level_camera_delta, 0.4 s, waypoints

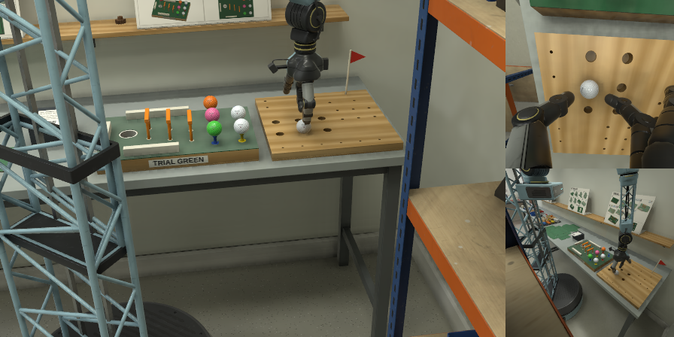R 122 764 1659, -1 100 0, -12 0 99, 54, tips 0 -39 176, 30 124 157, 0 38 178, -30 124 157. Base. Camera 832, -2 50 87, 100 3 0

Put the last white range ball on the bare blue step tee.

R500526499500500499501t500500500i500499501m500499500r500500500 B500500500
